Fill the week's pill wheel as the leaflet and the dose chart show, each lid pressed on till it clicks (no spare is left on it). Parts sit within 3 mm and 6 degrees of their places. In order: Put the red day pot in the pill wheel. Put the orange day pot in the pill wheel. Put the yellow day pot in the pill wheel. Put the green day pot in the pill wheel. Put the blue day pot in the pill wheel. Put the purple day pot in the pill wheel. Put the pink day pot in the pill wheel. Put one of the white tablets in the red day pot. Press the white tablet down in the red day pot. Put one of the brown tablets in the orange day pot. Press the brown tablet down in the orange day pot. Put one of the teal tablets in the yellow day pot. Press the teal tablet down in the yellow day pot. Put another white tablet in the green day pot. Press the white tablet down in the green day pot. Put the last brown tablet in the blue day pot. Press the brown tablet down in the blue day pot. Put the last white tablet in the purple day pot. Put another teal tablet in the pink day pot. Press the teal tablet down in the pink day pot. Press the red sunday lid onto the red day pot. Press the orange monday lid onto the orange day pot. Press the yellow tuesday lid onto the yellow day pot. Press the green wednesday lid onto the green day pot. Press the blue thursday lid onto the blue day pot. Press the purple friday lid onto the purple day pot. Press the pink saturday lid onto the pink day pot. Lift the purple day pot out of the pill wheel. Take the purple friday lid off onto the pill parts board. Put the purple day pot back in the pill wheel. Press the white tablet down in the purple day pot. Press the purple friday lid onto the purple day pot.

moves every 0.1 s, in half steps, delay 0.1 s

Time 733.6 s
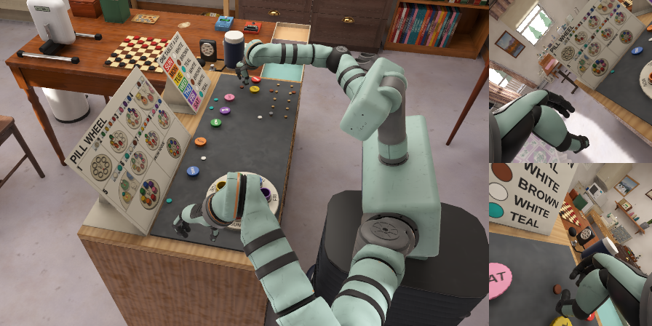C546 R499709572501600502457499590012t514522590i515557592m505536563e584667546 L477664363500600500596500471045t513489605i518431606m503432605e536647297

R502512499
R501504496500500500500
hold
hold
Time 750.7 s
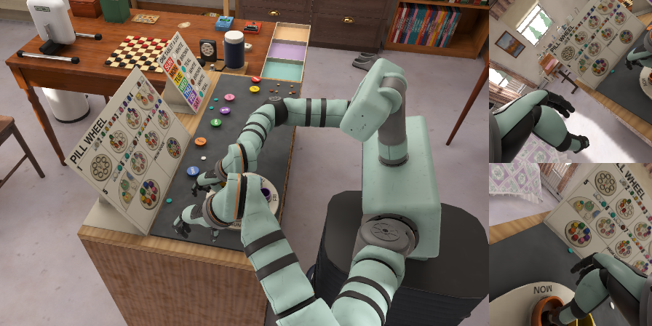C546 R475707422501600499404501529049t511497603i512581605m505536562e525676484 L477664363500600500596500471045t513489605i518431606m503432605e536647297

R500482500
R501474502t501501500
R503472503
R504480501
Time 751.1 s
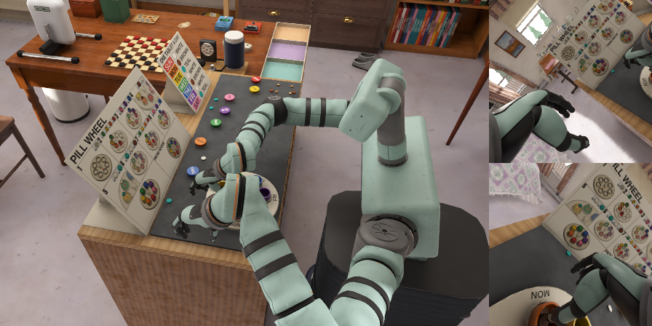C546 R474704422500600500404500529048t513498603i512581605m505536562e525675483 L476664363500600500596500471045t513489605i518431606m503432605e536647297

R504490501
hold
hold
R502492509500502500500t500501499i501498497
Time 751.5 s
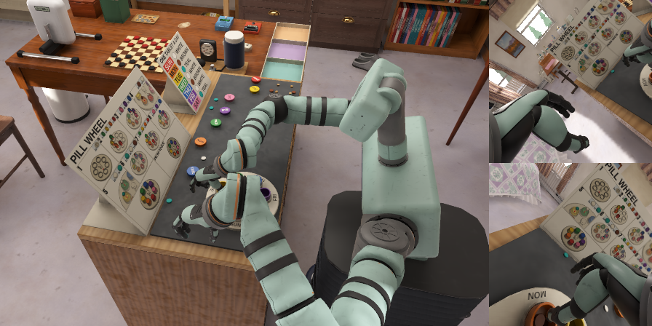C546 R474702422500600500404500529048t513498603i512581605m505536562e525673483 L477664363500600500596500471045t513489605i518431606m503432605e536647297

R502486519500504500500t500506494i501492490
R502484533500508500500t500512487i501489487
R502484550500512500500t499511488i500490489
R502484568500516500500t500510492i501490495
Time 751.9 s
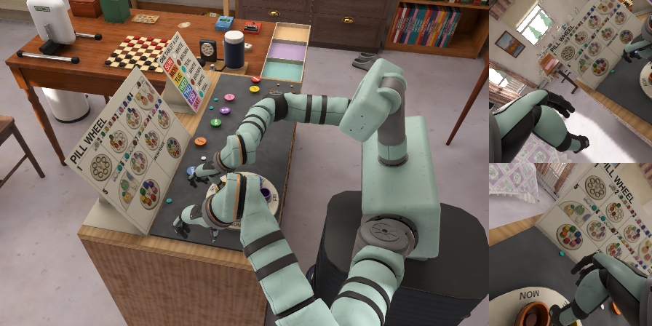C546 R474700427500600500406500533034t514507596i513570594m505536562e526671488 L477664363500600500596500471045t513489605i518431606m503432605e536647297

R500486584500520500500t500509497i501490499
R499490597500524498500t501510499e519498556
R497492602500524498500t500507499i500495499m500500499
R498494607502526500500t500498500i500498500m500501500
